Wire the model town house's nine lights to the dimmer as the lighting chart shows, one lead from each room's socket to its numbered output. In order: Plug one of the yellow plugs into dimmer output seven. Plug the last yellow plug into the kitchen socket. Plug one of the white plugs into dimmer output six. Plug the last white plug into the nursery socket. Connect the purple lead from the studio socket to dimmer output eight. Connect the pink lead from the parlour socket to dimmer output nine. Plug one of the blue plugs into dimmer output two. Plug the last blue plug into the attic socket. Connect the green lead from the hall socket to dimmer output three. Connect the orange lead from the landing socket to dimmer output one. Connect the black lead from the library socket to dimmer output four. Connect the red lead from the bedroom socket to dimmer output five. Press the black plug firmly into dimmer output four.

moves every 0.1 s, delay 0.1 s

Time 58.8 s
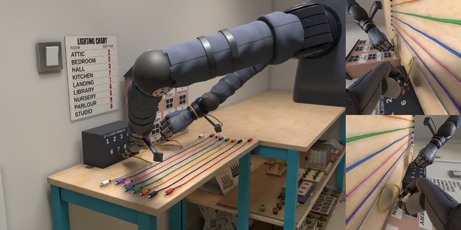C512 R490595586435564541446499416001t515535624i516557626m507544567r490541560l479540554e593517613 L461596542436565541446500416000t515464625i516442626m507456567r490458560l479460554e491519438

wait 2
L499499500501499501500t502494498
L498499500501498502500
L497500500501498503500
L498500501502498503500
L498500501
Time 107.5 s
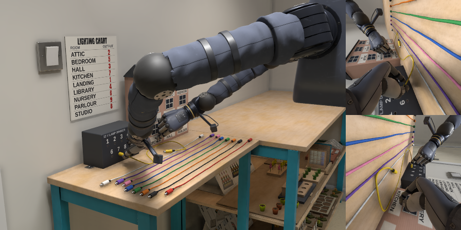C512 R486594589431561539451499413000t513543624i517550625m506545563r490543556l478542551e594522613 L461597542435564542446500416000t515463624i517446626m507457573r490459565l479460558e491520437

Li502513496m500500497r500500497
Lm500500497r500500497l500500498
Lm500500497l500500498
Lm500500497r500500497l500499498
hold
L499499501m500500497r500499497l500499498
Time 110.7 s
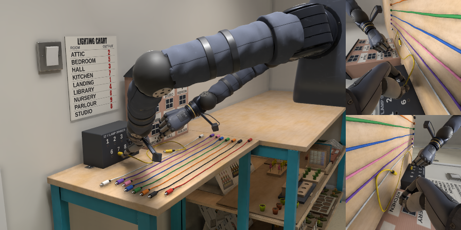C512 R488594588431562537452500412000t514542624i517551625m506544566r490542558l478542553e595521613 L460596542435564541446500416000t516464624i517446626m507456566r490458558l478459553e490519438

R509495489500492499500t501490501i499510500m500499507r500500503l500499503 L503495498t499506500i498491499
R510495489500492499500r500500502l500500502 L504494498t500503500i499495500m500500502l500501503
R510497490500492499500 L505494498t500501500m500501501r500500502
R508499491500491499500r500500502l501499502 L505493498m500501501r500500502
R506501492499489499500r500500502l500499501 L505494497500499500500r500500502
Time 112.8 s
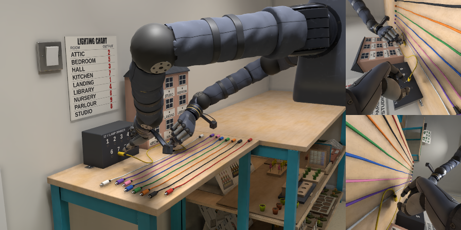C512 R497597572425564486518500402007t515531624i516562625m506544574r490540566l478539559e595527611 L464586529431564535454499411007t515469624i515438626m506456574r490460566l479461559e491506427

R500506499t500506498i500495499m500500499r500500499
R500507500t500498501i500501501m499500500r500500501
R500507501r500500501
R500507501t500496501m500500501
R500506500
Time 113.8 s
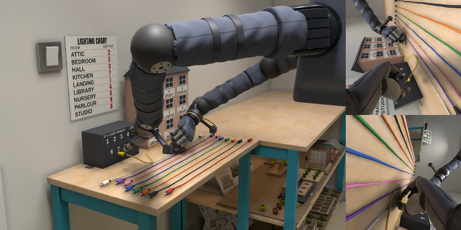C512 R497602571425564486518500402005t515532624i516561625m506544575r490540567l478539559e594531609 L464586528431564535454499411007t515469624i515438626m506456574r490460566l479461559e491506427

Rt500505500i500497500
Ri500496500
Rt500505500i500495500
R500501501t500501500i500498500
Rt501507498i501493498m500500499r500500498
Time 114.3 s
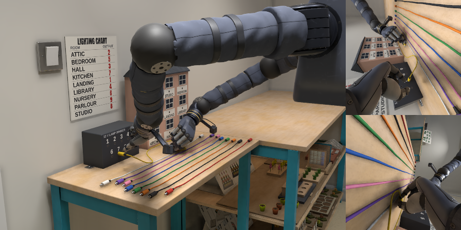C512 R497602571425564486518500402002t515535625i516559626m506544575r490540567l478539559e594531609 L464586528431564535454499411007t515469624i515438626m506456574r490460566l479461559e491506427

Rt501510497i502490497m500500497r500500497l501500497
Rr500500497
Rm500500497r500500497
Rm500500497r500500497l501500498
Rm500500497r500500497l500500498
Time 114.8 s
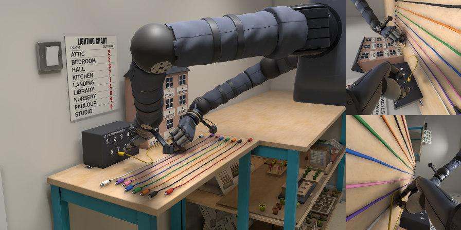C512 R497602571425564486518500402000t515537624i516559626m506544571r490540563l479539556e594531609 L464586528431564535454499411007t515469624i515438626m506456574r490460566l479461559e491506427

hold
Rm500500497r500501497l500501498
hold
hold
R500499501500501500500t501511497i502488496m500500497r500501498l500501499
R501496501500502500500t501512496i502487495l500501499
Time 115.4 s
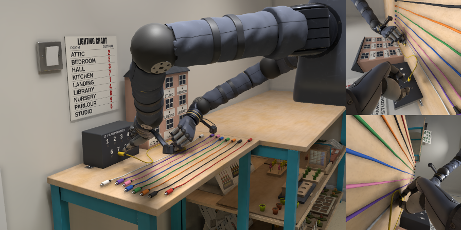C512 R497602571425564486518500402000t515537624i516559626m506544567r490541559l479540553e594531609 L464586528431564535454499411007t515469624i515438626m506456574r490460566l479461559e491506427

R501492501500503500500t501511497i502488496m500500497l500501498
R500489500501503500500t501507498i501492498m500501498r499501499l500501499
R499491500500504500500t501506498i501494498m500500501r500501500
R498493501500505500500r500500501l500499502
R497495503500507500500m500499503r500500502
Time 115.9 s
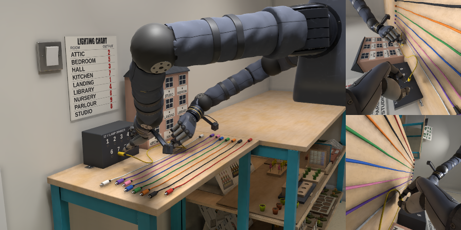C512 R497598572424564491512500401000t515536625i516558626m507545564r490542557l478542551e596528611 L464586528431564535454499411007t515469624i515438626m506456574r490460566l479461559e491506427

R497496505500510500500
R497497506500512500500
R496496508500514501500
R495496510500516501500
R495497511500517500500
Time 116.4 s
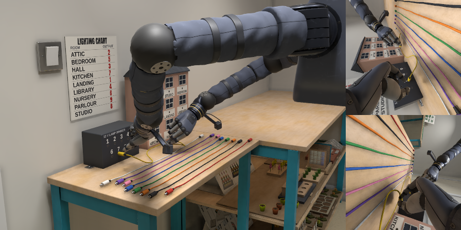C512 R495596575424564506492500400000t515536624i516558626m507544566r490542559l478540553e599525614 L464586528431564535454499411007t515469624i515438626m506456574r490460566l479461559e491506427

R495498511500516500500
R494498511501515500500
R495498510501514500500
R496498510500512501500t500507498i501492498
R497499508500509500500t500506498i501493498
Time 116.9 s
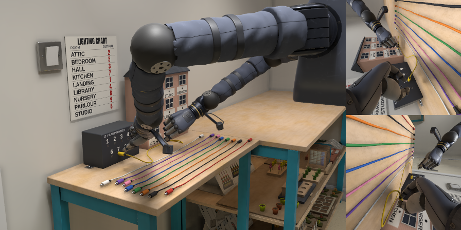C512 R492594583429564529463501407000t515536624i516558626m507544566r490542559l478540553e596519615 L464586528431564535454499411007t515469624i515438626m506456574r490460566l479461559e491506427

R498500507500507500500
R496500506500505500500t501507498
R496502504500504500500
R496502503501503500500
R498502502501502500500
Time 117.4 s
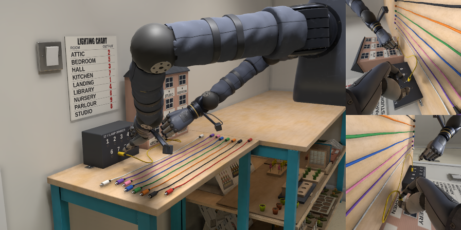C512 R490595587433564538451500413000t515536624i516558626m507544566r490542559l478540553e594518614 L464586528431564535454499411007t515469624i515438626m506456574r490460566l479461559e491506427

hold
hold
hold
R499499500500502501500
R498499500501504502500
R498499499501504502500
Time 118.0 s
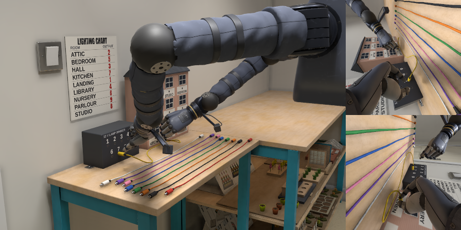C512 R489595587434563540448501414000t515536624i516558626m507544566r490542559l478540553e594518613 L464586529431564535454499411007t515469624i515438626m506456574r490460566l479461559e491506427

R498500499501503502500
R498500500
R498500501
hold
R499499500
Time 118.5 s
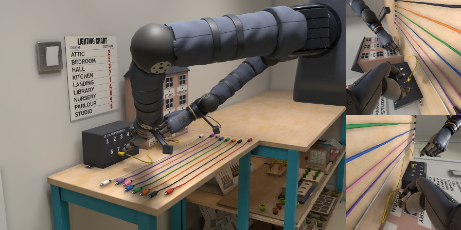C512 R488595588434561544444500417000t515536624i516558626m507544566r490542559l478540553e593519613 L464586528431564535454499411007t515469624i515438626m506456574r490460566l479461559e491506427

R498499501
hold
R499500501
R498500501
R498500501
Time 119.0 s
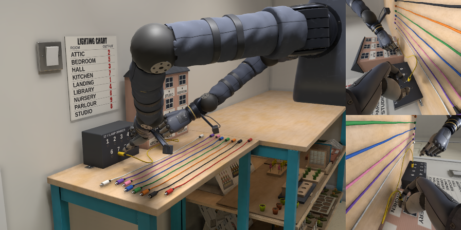C512 R487595588434561544445500417000t515536624i516558626m507544566r490542559l478540553e593519613 L464586528431564535454499411007t515469624i515438626m506456574r490460566l479461559e491506427

Rt500508498i501492498
R498500502t500509497i501491497m500501499r500500499l501501499
Rt500510497i501489496m500501498r500500498
R498500502t500511497i501488496m500501498r500501498l500501498
Rt500513496i502488496m500500498r500501498
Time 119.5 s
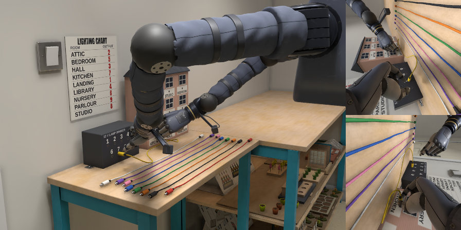C512 R487595588434561544445500417000t515537624i516557626m507545565r490542558l479541553e592519612 L464586528431564535454499411007t515469624i515438626m506456574r490460566l479461559e491506427

R498499502t500514495i502487495m500500498
hold
R498500503i502486495
hold
hold
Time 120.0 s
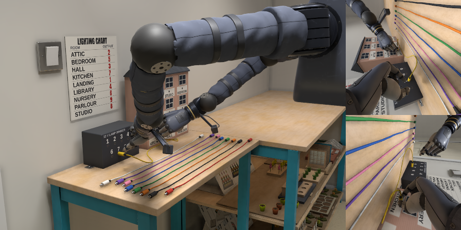C512 R487594588434561544445500417000t515537624i516557625m507545563r490543556l478542551e592519612 L464586528431564535454499411007t515469624i515438626m506456574r490460566l479461559e491506427

hold
R498500502
hold
hold
R498500503t500515495i503485494
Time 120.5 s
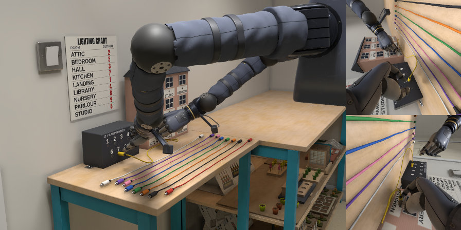C512 R487594588434561544445500417000t515537624i516557626m507545563r490543556l478542551e592519612 L464586528431564535454499411007t515469624i515438626m506456574r490460566l479461559e491506427

Rt500516495i503484494
R498501503
R498501504t500516494i502484494
hold
R497501504
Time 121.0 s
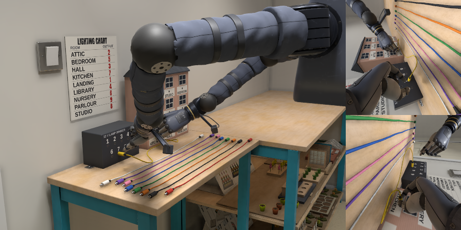C512 R487595588434561544445500417000t515537624i516557626m507545563r490543556l478542551e592519612 L464586528431564535454499411007t515469624i515438626m506456574r490460566l479461559e491506427

hold
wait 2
Rt500518493i503480492
R497500504t501523491i505476489
R496500505t501524490
Ri505476489
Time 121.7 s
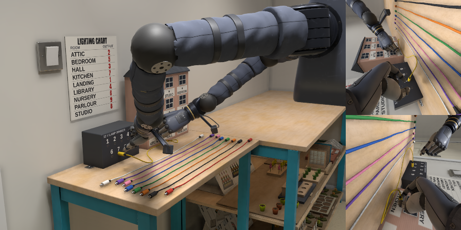C512 R486595588434561544445500417000t515537624i516557625m507545563r490543556l478542551e592520612 L464586528431564535454499411007t515469624i515438626m506456574r490460566l479461559e491506427

hold
R496500505
R495500505
hold
R495500506
hold
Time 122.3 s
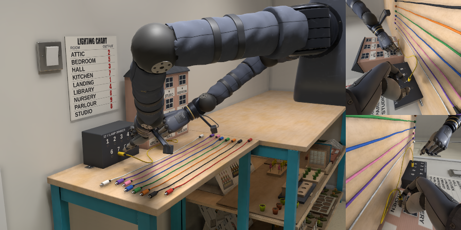C512 R486595588434561544445500417000t515537624i516557625m507545563r490543556l478542551e592520612 L464586528431564535454499411007t515469624i515438626m506456574r490460566l479461559e491506427

hold
hold
hold
hold
hold
Rt500512496i502487496 L500501500500499500500t500499500i500501500
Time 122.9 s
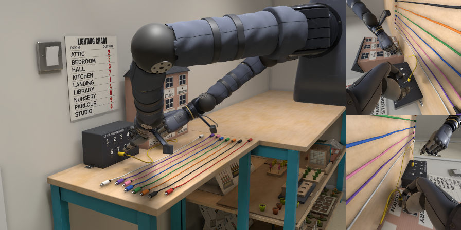C512 R485595589434561544445500417000t515538624i516557625m507545563r490543556l478542551e592520612 L464586528431564535454499411007t515469624i515438626m506456574r490460566l479461559e491506427

R498501504t500501500i500499500
R499500503t500498500i500501500 L499500499500498500500
R500500502t500497500i500502500 L498500498500497500500
R502499499t500497499i500503499 L498500498500496500500
R505497497500501500500t500497500 L499499497500495500500
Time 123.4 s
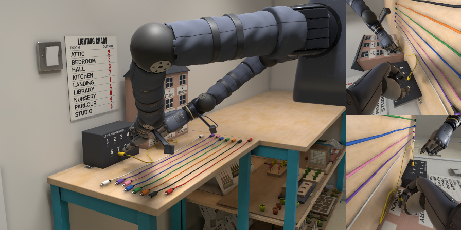C512 R485595589434561544445500417003t515535624i516560626m507545563r490543556l478542551e592520612 L464586528430564533458500409006t515468624i515438626m506457574r490460566l479461559e491506427

R506495496500502500500t500498500 L500499496500494500500
R507494495500502500500m500500502r500498504l500500502 L500499495500493500500
R507493493500502500500t500499500m500499507r500499504l500500503 L500499495500492500500
R508494493500503500500m500499505r500497505l500499503 L500500495500492500500
R508495494500504500500m500498505r500499506l501498505e497489501 L499500494500491500500e501504499
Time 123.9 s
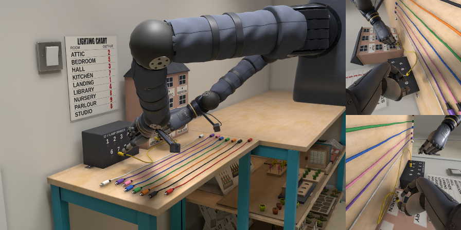C512 R489592586436561547442500419006t515532624i516562625m507544567r490542560l478542554e592516613 L463586525427564523470500405006t515468624i515438626m506457574r490460566l479461559e491504428

R507495497500504500500m500498504l501498504 L498499494500490500500
R508495499500505500500l501499503 L498499493500490500500
R510495502500508499500m500500502r500500502l500500502 L498498494500490500500e500503499
R511496505499511499500m500501502r500500501 L499499494500489500500e501508498
R512496508500513500500l500500501 L499499493500489500500
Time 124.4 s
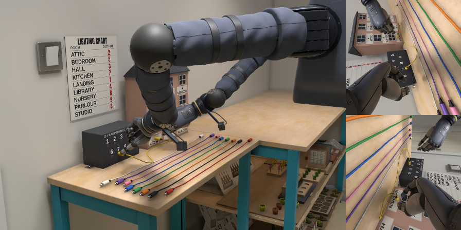C512 R494589586442561554432500426005t515532624i516562625m507542572r490540566l479539559e592511614 L462586521424564509488500401006t515468624i515438626m506457574r490460566l479461559e491506428

R513495511500515500500 L499499492500489500500
R515496513500516500500m499501501 L499500492500489500500
R516496514500517500500 L498501492499488500500
R516497515499518500500e502499501 L497501492500488500500
R515496516499518500500 L498500493500489500500
